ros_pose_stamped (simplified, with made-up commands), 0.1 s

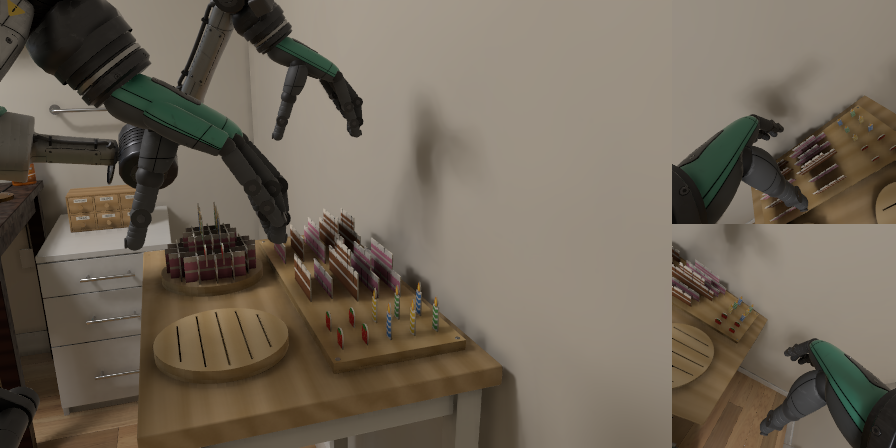R 432 -246 214, 0 0 -100, 100 0 0, 96, tips 15 -12 123, 21 106 124, 4 106 125, -13 107 122, -28 104 102. L 608 86 255, 0 0 -100, -100 0 0, 96, tips 15 12 123, 21 -106 124, 4 -106 125, -13 -107 122, -28 -104 102. Base. Camera 425 -727 355, 24 93 -28, 97 -25 -1
right_pose: {position: {x: 0.4318, y: -0.2456, z: 0.2137}, orientation: {x: -0.707, y: -0.707, z: 0.000, w: 0.001}}
right_gripper: {position: 0.0960}
right_thumb: {thumb_x: 0.0149, thumb_y: -0.0119, thumb_z: 0.1231}
right_index: {index_x: 0.0211, index_y: 0.1056, index_z: 0.1242}
right_middle: {middle_x: 0.0039, middle_y: 0.1062, middle_z: 0.1253}
right_ring: {ring_x: -0.0126, ring_y: 0.1067, ring_z: 0.1216}
right_little: {little_x: -0.0282, little_y: 0.1043, little_z: 0.1022}
left_pose: {position: {x: 0.6083, y: 0.0857, z: 0.2551}, orientation: {x: -0.707, y: 0.707, z: 0.001, w: 0.000}}
left_gripper: {position: 0.0960}
left_thumb: {thumb_x: 0.0150, thumb_y: 0.0120, thumb_z: 0.1231}
left_index: {index_x: 0.0211, index_y: -0.1057, index_z: 0.1242}
left_middle: {middle_x: 0.0040, middle_y: -0.1062, middle_z: 0.1253}
left_ring: {ring_x: -0.0126, ring_y: -0.1069, ring_z: 0.1215}
left_little: {little_x: -0.0281, little_y: -0.1044, little_z: 0.1022}
base: {forward: 0.0000, left: 0.0000, turn_left: 0.000}

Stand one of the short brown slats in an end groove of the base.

right_pose: {position: {x: 0.4324, y: -0.2443, z: 0.2139}, orientation: {x: -0.707, y: -0.707, z: 0.000, w: 0.000}}
left_pose: {position: {x: 0.6089, y: 0.0871, z: 0.2546}, orientation: {x: -0.707, y: 0.707, z: 0.000, w: 0.000}}
base: {forward: -0.0053, left: -0.0383, turn_left: 0.025}
